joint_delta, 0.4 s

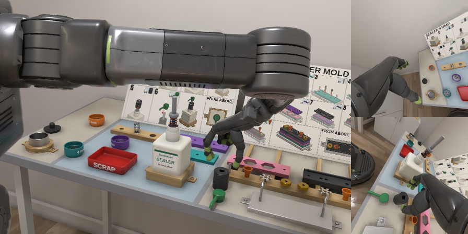R joints 72 97 -95 85 136 -60 -91, 303 -542 87, 0 0 -100, 53 85 0, 56, tips 15 11 124, 24 82 125, 6 83 126, -10 40 66, -21 39 59. L joints 102 -8 -50 69 46 -115 57, 497 -81 472, 0 0 -100, -100 0 0, 96, tips 15 12 123, 21 -106 124, 4 -106 125, -13 -107 122, -28 -104 102. Torso joints 320. Camera -523 -413 516, 93 0 -36, 2 -100 5

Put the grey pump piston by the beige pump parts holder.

R515525551522469457558494t500505500i500497500m500497499r500500499l500500500 L500500500500500500500500
